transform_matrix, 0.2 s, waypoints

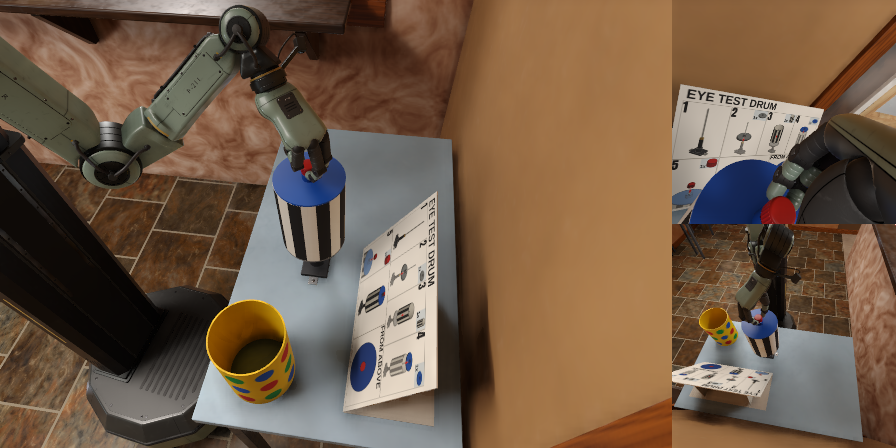R 543 205 1129, 1 0 -100, 81 -59 0, 21, tips 16 33 148, 31 72 150, 8 74 150, -13 52 68. Camera 760 -339 1715, -17 57 -80, 96 27 -1
matrix: 0.586 0.811 0.007 0.543 0.811 -0.586 0.004 0.205 0.007 0.003 -1.000 1.129; gripper: 0.021; thumb: 0.016 0.033 0.148; index: 0.031 0.072 0.150; middle: 0.008 0.074 0.150; ring: -0.013 0.052 0.068

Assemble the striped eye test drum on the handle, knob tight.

matrix: 0.588 0.809 0.001 0.541 0.809 -0.588 -0.001 0.204 0.000 0.001 -1.000 1.130; gripper: 0.006; thumb: 0.022 0.043 0.146; index: 0.030 0.067 0.148; middle: 0.008 0.068 0.147; ring: -0.013 0.051 0.068
